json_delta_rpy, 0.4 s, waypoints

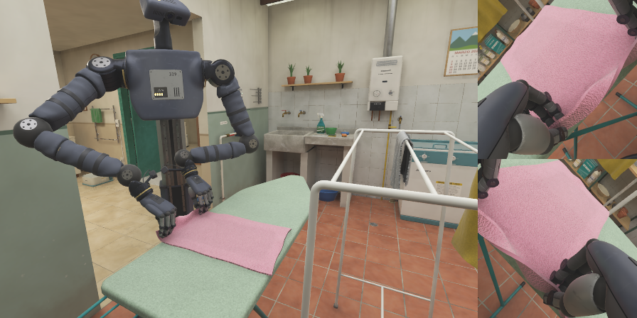R 373 -45 903, 0 1 -100, 50 87 0, 0, tips 16 36 126, 22 53 126, 4 48 126, -13 47 122, -27 49 110. L 239 77 902, 0 0 -100, -86 -50 0, 3, tips 15 -45 124, 21 -64 125, 4 -62 126, -13 -58 121, -28 -59 110. Camera 1171 -4 1323, -94 26 -23, 27 96 -3

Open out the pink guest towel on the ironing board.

{"right": {"position": {"x": -4.1, "y": -3.4, "z": -2.8}, "rotation": {"roll": -0.1, "pitch": 0.1, "yaw": 0.0}, "thumb": {"thumb_x": -0.9, "thumb_y": 15.6, "thumb_z": -4.7}, "index": {"index_x": -1.3, "index_y": -7.0, "index_z": -1.9}, "middle": {"middle_x": 0.6, "middle_y": -3.8, "middle_z": -1.6}, "ring": {"ring_x": 0.0, "ring_y": -0.6, "ring_z": 0.0}, "little": {"little_x": 0.1, "little_y": 0.0, "little_z": 0.0}}, "left": {"position": {"x": -3.2, "y": -2.9, "z": -3.0}, "rotation": {"roll": 0.2, "pitch": 0.0, "yaw": 0.0}, "grip": 0.00, "thumb": {"thumb_x": 0.2, "thumb_y": -6.0, "thumb_z": -2.4}, "index": {"index_x": -0.2, "index_y": 4.4, "index_z": -0.7}, "middle": {"middle_x": 0.3, "middle_y": 2.5, "middle_z": -0.9}, "little": {"little_x": 0.1, "little_y": -0.1, "little_z": 0.0}}}
